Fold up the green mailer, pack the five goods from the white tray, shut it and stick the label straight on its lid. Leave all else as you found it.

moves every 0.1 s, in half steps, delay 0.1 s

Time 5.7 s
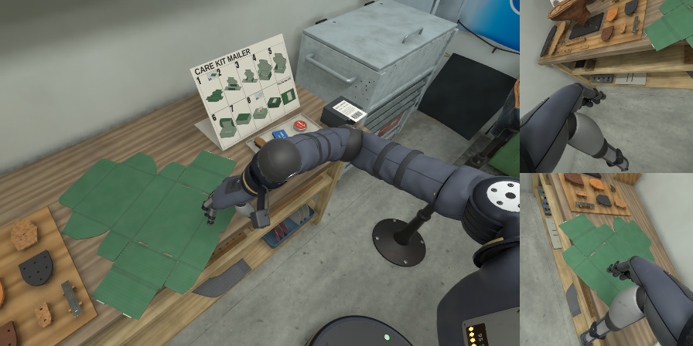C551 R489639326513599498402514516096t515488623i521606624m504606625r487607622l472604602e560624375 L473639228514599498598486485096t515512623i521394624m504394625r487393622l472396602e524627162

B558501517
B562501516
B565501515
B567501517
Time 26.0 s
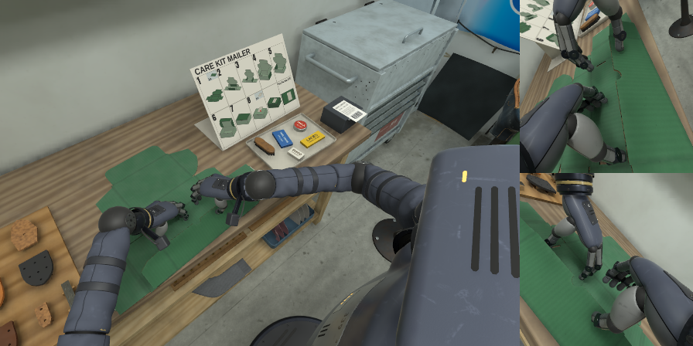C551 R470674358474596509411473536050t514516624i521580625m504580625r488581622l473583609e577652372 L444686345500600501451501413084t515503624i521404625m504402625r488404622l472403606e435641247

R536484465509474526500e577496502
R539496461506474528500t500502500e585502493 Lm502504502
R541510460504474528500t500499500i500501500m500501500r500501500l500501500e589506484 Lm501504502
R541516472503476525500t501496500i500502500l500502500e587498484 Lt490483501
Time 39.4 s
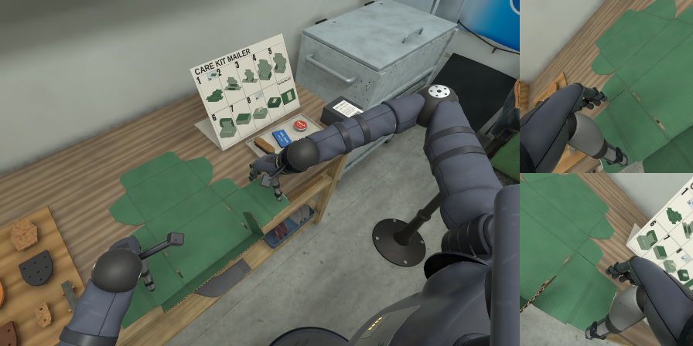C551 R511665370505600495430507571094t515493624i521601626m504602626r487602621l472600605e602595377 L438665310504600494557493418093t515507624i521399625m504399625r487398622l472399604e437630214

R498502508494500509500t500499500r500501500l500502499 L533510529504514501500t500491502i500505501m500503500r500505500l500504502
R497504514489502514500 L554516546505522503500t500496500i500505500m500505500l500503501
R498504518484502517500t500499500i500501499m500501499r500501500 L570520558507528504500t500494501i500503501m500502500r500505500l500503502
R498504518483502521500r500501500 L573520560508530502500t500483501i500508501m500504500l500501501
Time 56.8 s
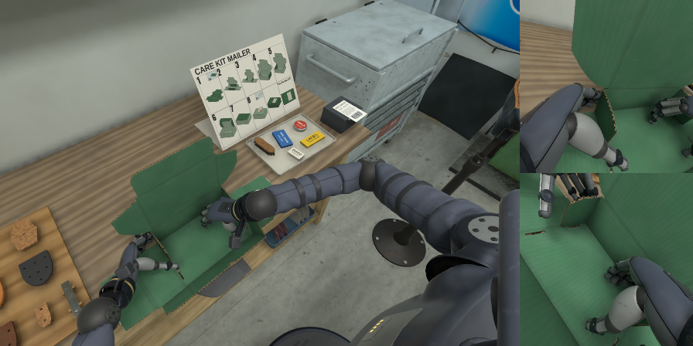C551 R479686346496600502408495539072t519502625i521591626m505589625r487591622l473593608e579641366 L443678327561560552565499424096t515512623i520395624m504393625r487393622l472398604e445645205

Rt500504501m499508501 L441510518493512513500
Rt499503501i500499500 L429512506490516520500i502502500
Rt498503501m499506500 L427510489490516527500i502500500
Rm499505500 L436504476496514530500i499497499
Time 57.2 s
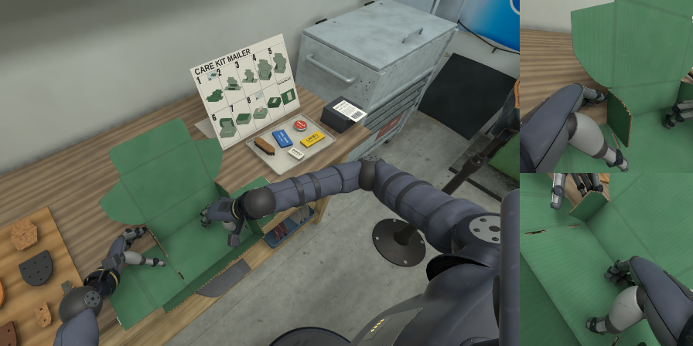C551 R479686346497600500408497539074t519503625i521591626m504593626r487591622l473593608e578641366 L433680329559567544559501419096t515512623i525403627m504394626r487393622l472398604e444645213

Rt497503500 L459494473500512527500i496492497
Rt497503500m500502500 L483482472503510523500t500498501i495494498r500502500l500498499
Rt496503500m500501500 L507466469508510522500t500493502i497497499m500502500e494478452
L524452464512512523500t500498501i499496499m500501500r500503500l500499500
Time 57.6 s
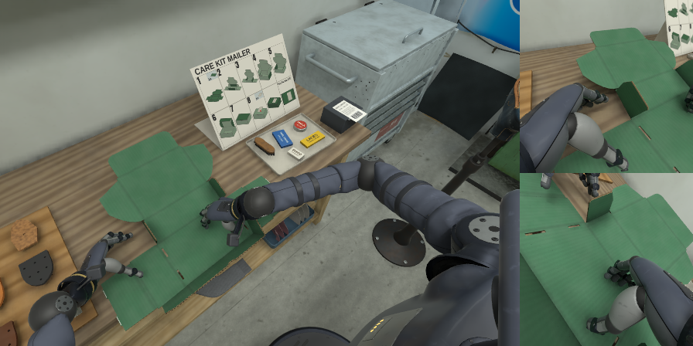C551 R479686346498600500408498539074t518503625i521590626m503594626r487591622l473593608e578641366 L423678323548578539549512414096t515512623i522401626m504394626r487394622l472398604e442642210

Rt495503500m501500500 L537440461515514526500t500490502i500502500m500504500
Rm501499500 L544434458517516526500t501500500i500498499r500502500l500502501
Rt494503500 L548436459517516524500t500494501i500501500m500502500
Rm501498500 L548448459518514522500t500502499i500498499l500499499
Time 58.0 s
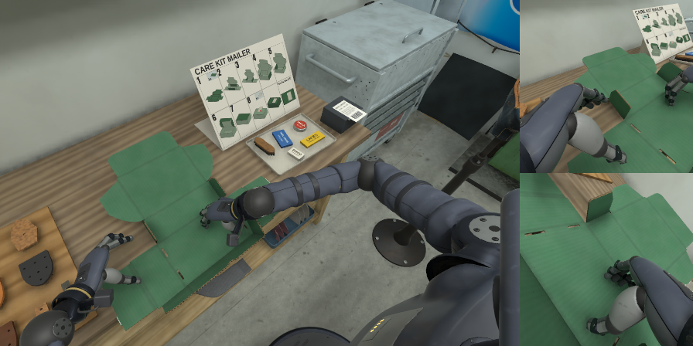C551 R479686346498600500408498540075t518503624i521590626m503594625r487591622l473593608e578641366 L430665314536583543536530412089t515504625i521401626m504398626r487397622l472398603e442636196

Rt493504500 L550468455520514521500t500498500i500501500r500502500l500501501
Rm501497500 L553488452523516519500t500502499m500501499r500501500l500498499
R505526503t492504500m501497500 L556502448523516517500t500497501i500502501m500501500r500503500l500503502
Rm501496500 L556510448523514517500t500487501i500507501m500503500r500504500l500504502e534486436
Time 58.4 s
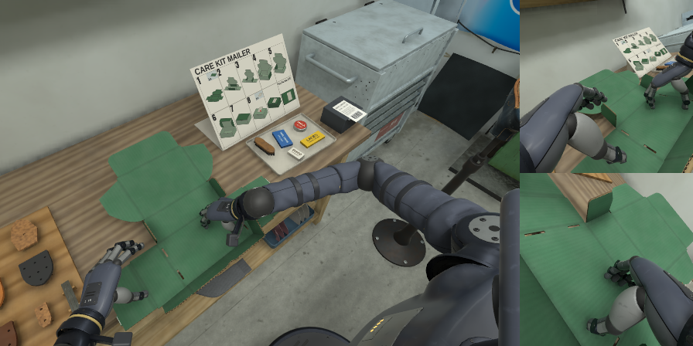C551 R478686346498600500408498540075t517502624i521590626m504594625r487591622l473593608e578641366 L441657303527581553520549415089t515504625i521401626m504398625r487399622l472398604e446631180

L550514455521512515500t500498500i500501500m500501500l500503502e536498444
Rt492505501m501496501 L545514460518512512500t500488501i500505501m500504501l500502501
Rm501496501 L537518469516510510500t500506499i500496499m500501500r500501500
Rt492505500m501496501 L526526481512508509500t500496500i500502500m500502500
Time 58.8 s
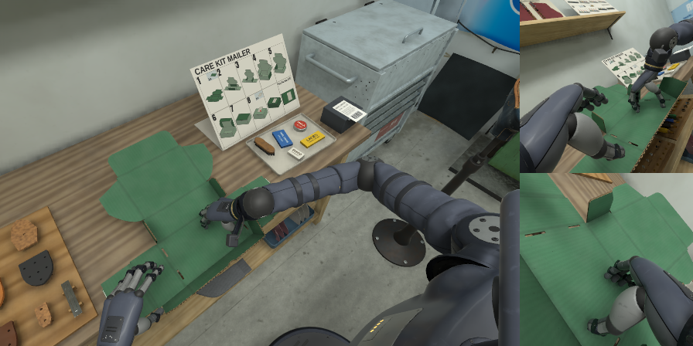C551 R478686346498600500408498540074t516502624i521590626m504592625r487591622l473593608e578641366 L453659293523574563505564423078t515496626i521405627m504401626r488403622l472402606e455631168

Rm501496501 L514540503509506506500t500508498i500498498m500502499
Rt492505499 L499558526t500498500i500501500m500502500
Rm500496500 L492564537502502500500t500506499i500499499e508556539
L490556537e502544537
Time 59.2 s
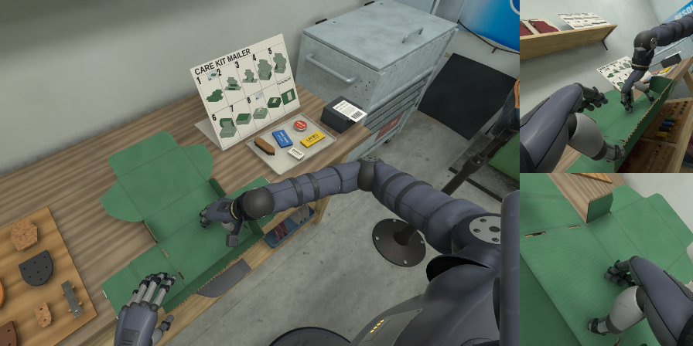C551 R478686345498600500408498540073t516503625i521590626m504592626r487591622l473593608e578641366 L457667292522570567499569428079t515498625i521405626m504404625r488403622l473403606e463644168

Rt491505500m500496500 L495538525e503530525
L498518512i500499500e502512511
Rt491506500 Lt500501500e500500502
hold
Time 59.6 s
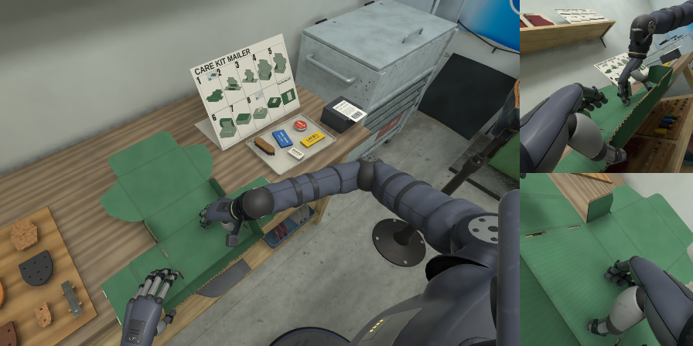C551 R478686345498600500408498540074t516502624i521590626m504591625r487591622l473593608e578641366 L455675297522570568498570428082t515502624i521404625m504404626r488403622l473403606e463651173

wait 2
Rt491506500 L499502506
L498502508
Rt491507499m500496500
hold
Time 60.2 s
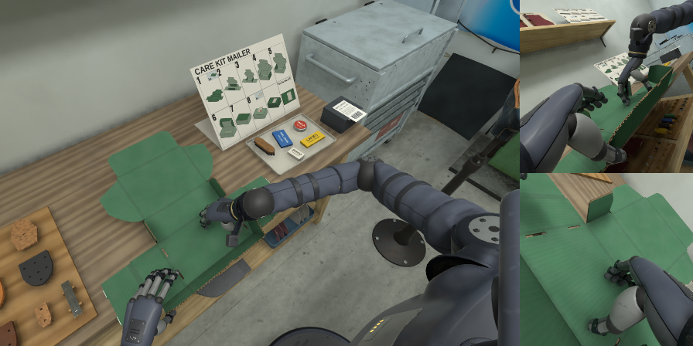C551 R478686345498600500408498540073t515502625i521590626m504591625r487591622l473593608e578641366 L456675298522570568498570428083t515502624i521404625m504404626r488403622l473403606e463650173

hold
hold
L490490516498498500500
L479476532
L472472547500498500500
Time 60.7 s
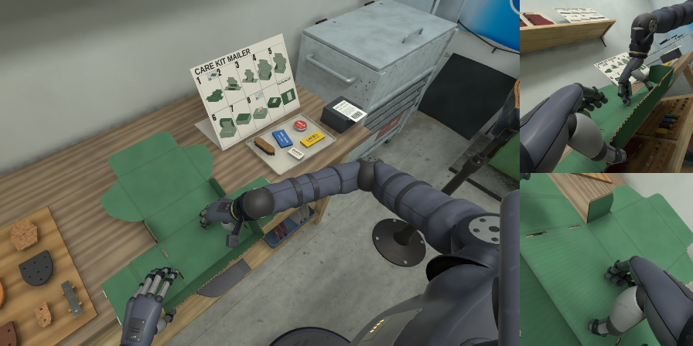C551 R478686345498600500408498540073t515503624i521590626m504590625r487591622l473593608e578641366 L455674299522570568499569428083t515502624i521404625m504404626r488403622l473403606e462650174

L472474557500498500500
Rt492507501 L482478566
L496482569
Rm500498501 L517488565t500497500
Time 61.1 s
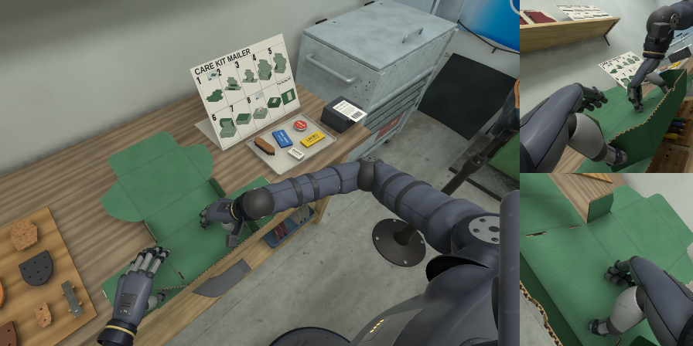C551 R478686345498600500408498540073t515503624i521590626m504590625r487591622l473593608e578641366 L450668310521570568499569428085t515505624i521404625m504404626r488403622l473403606e455649184

L535494556
L553500542t500496501
Rt492507499 L562504527e470462518
L561514511e467452511
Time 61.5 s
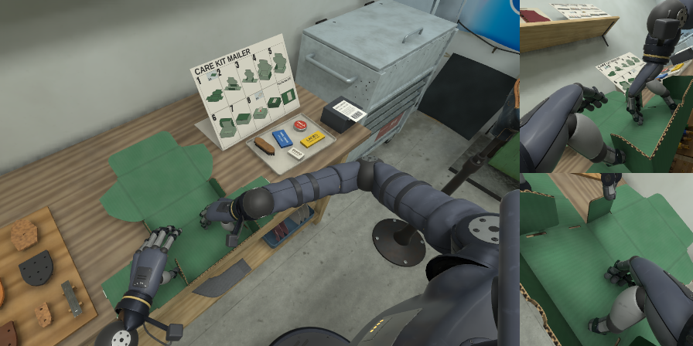C551 R478686345498600500408498540072t515503625i521590626m504590626r487591622l473593608e578641366 L457666321521570568499569428084t514504624i521404625m504404626r488403622l473403606e449648193

Rm501499500 L555522501e468448514
L548528496
L539528492t502500500
L526524493
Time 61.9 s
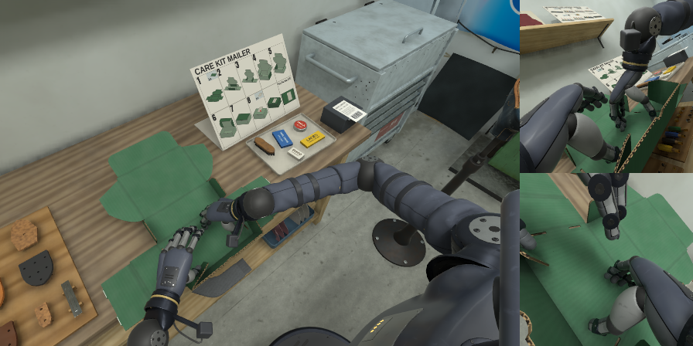C551 R478686345498600500408498540072t515503624i521590626m504590625r487591622l473593608e578641366 L469670322521570568499570428081t514500625i521404625m504404626r488403622l473403606e443638196

hold
L502494500t503503499
Rm500499501 L496474497t503504499
L489452492
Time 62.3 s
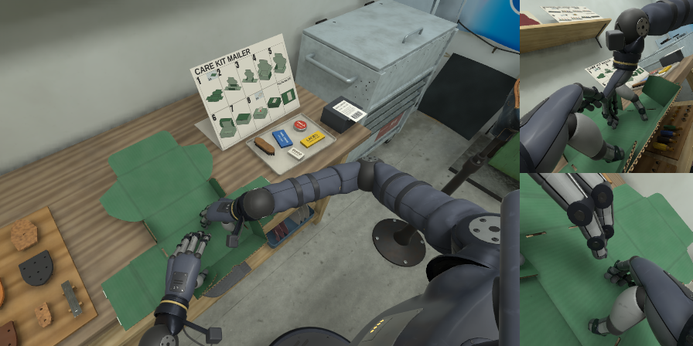C551 R478686345498600500408498540072t515503624i521590626m504590625r487591622l473593608e578641366 L473672320521570568499569428080t515500625i521404625m504404626r488403622l473403606e442636196

L486436487t501503500
L479436493497502495500t501504500i500499500m500498500r500499500l500498499
Rm500500501 L467448509493506492500t500502500i500500501m499500500r500500499l500499500
L451456527488512487500t499503500i500496500m500496500r500496500l499496498
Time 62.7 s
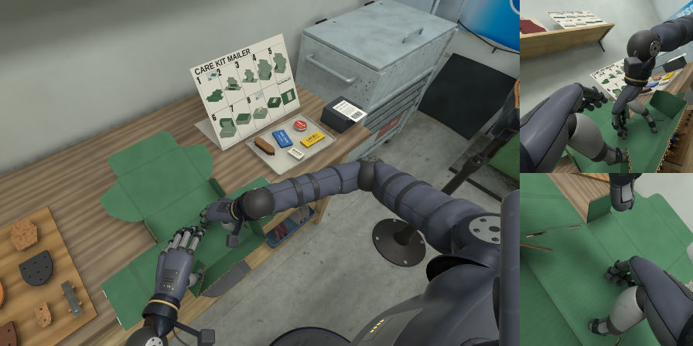C551 R478686345498600500408498540072t515503624i521590626m504590625r487591622l473593608e578641366 L470659317522571567500569428085t516504624i521403625m504404626r488403622l473403606e438624193

Rt492506500m500499500 L433456539485514483500t499501500i500498500m500499500r500499500l500499499e497516524
L425468545484516478500t499504500i500495500m500494500r500494500l500496498e494520548
L423482553485516476500t499502500i500497500m500499500r500499500l500499500
Rm500500501 L428500558485514474500t500504499i500495499m500494500r500494500l500496498
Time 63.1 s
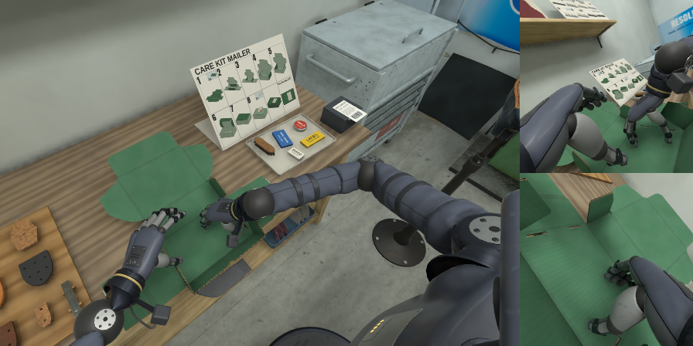C551 R478686345498600500408498540072t515503624i521590626m504590625r487591622l473593608e578641366 L457650323537573557500562421092t515507624i521400625m504400626r487400622l472400605e438626199

Rm500500501 L432512561487514473500t501500500i499500500m500499500r500498500l500499500
L445522556487512473500t500503499i500498499m500495499r500496500l500497498
Rm500501500 L462528543485510472500
Rm500501500 L475534533485508472500
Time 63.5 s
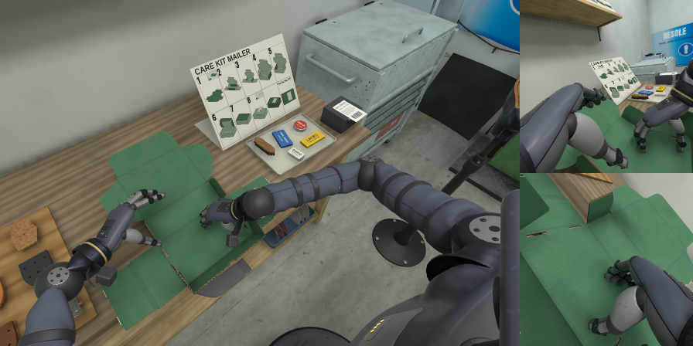C551 R478686345498600500408498540072t515503624i521590626m504590626r487591622l473593608e578641366 L444651335558568545503553415096t515510624i521397625m504396625r487395622l472397603e437632219

L484538529486506470500
L490542527486506470500l500501501e521524564
L490542527486508470500l500501501e528526571
L491536523487506475500l499500500e526520569
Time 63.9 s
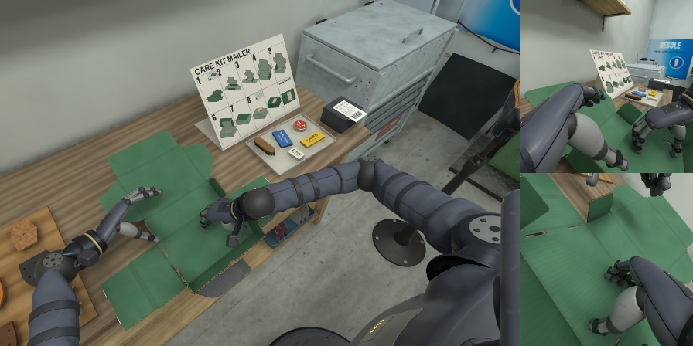C551 R478686345498600500408498540072t515503624i521590626m504590625r487591622l473593608e578641366 L441657340575557534508543410096t515512623i521394624m504393625r487393622l472396602e441636233

L494528519488504481500l500499500e521508556
L498520512492504488500
Rt492506500
Rt492505500
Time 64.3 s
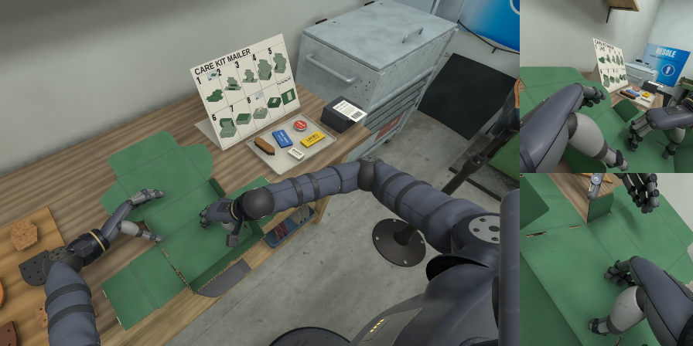C551 R478686345498600500408498540072t515503624i521590626m504591625r487591622l473593608e578641366 L441663343584547526510534407096t515512623i521394624m504393625r487393622l472396602e446638246

hold
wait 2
Rm500501501
Rt493505500
hold
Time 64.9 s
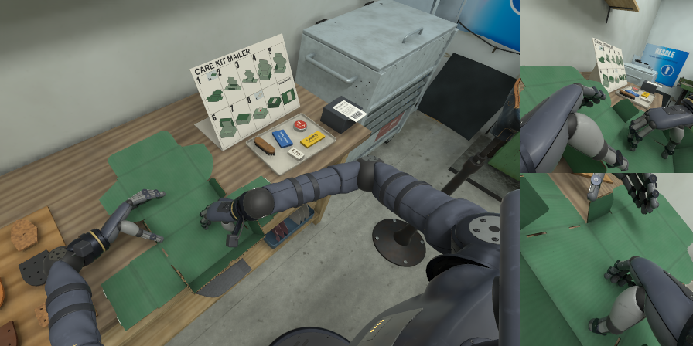C551 R478686345498600500408498540072t515503625i521590626m504590625r487591622l473593608e578641366 L441663343584547526510534407096t515512623i521394624m504393625r487393622l472396602e446638246

Lt504498501
Rm500502500 Lt529481502i501488495m500494500r500498499
Rt494504499 Lt554451492i503475486m500481496r499488496l498497498
Lt554424472i504470480m500466487r497480491l494492495
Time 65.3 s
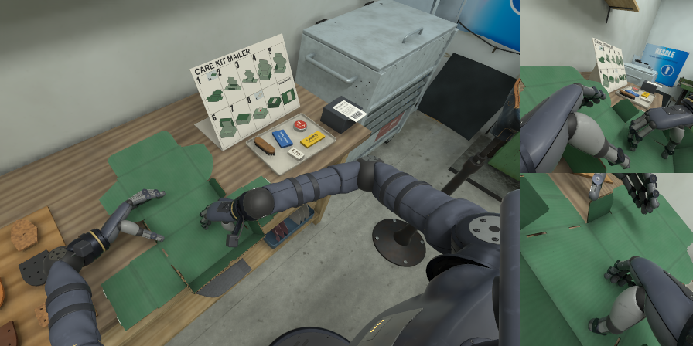C551 R478686345498600500408498540072t515503625i521590626m504590625r487591622l473593608e578641366 L441663343584547526510534407096t525507625i521391623m504392625r487393621l472396602e446638246

Lt520413455i504475478m500468484r496469480l491486489
Lt488432461i503485486m501476483l491487488
Lr498487489
Rt495504501m500502501 Lt484485492i501497496m500494494r499494494l497497496
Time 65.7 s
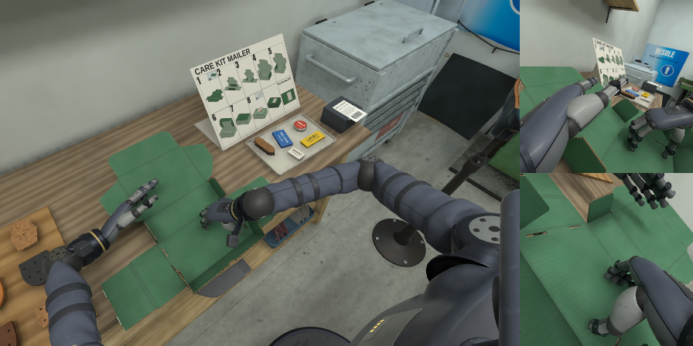C551 R478686345498600500408498540073t515503624i521590626m504591625r487591622l473593608e578641366 L441663343584547526510534407040t573411582i526360601m504353608r484361604l463382592e446638246

Lt491495498l499498497
L499514506
L498534508498498498500t498499500
L501544504
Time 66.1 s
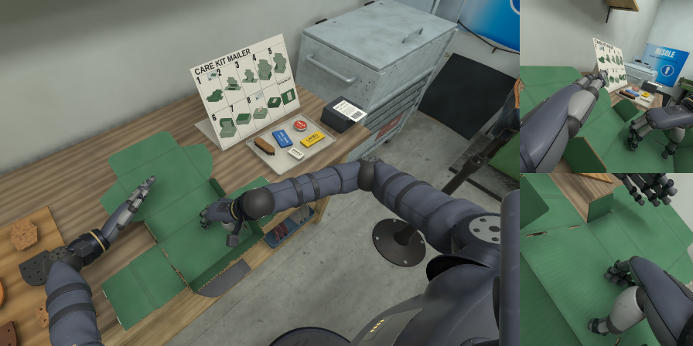C551 R478686345498600500408498539072t515503625i521590626m504591625r487591622l473593608e578641366 L441664343584547526510534407029t556397575i527357597m504347602r483355598l461380589e446638246

L509540498
R505526507502500498500 L515532487
Rt495503500 L524524474502500502500t501500500
L530518465502502509500
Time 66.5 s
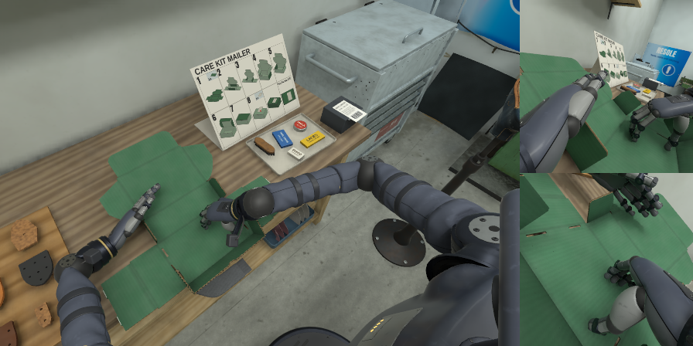C551 R478686345498600500408499540072t515503625i521590626m504590625r487591622l473593608e577641366 L443671342584546527511534407029t556396575i527357597m504347602r483355598l461380589e448643245

R507526508 L531512461507506516500t499500500
Rt496503500 L529510461508510518500t497499500
Rm500503501 L531518461509512516500l499498497e493506454
L531524460505514513500t499499500
